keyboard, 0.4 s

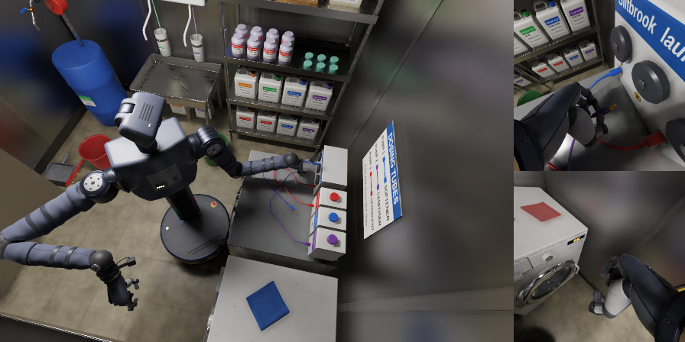R -431 1119 65, 25 97 4, 16 0 -99, 17, tips 17 24 106, 17 69 107, 6 44 74, -10 40 66, -22 39 59. L 306 1264 707, 30 90 -32, -19 -27 -94, 2, tips 19 -34 106, 18 -58 107, 6 -46 62, -10 -44 55, -22 -42 50. Base. Camera 1303, 3 87 49, 100 -4 0

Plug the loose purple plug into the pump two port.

L> d32 s4 e1 x2
